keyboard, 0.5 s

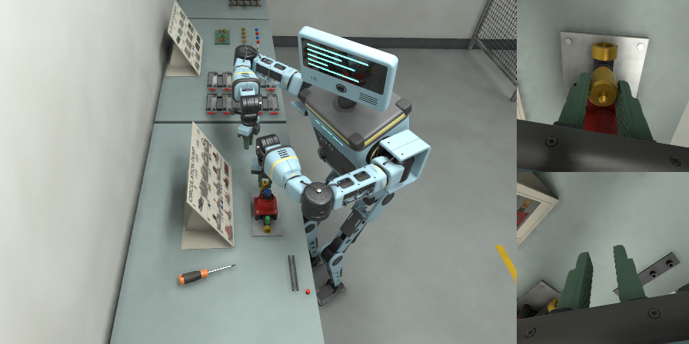R 6 1139 1312, 0 100 0, 43 0 90, 23. L 77 1174 1115, 0 100 0, 100 0 -10, 27. Base. Camera 1260, 3 70 71, 100 -4 0

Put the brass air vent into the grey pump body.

L> f5 e1 x6
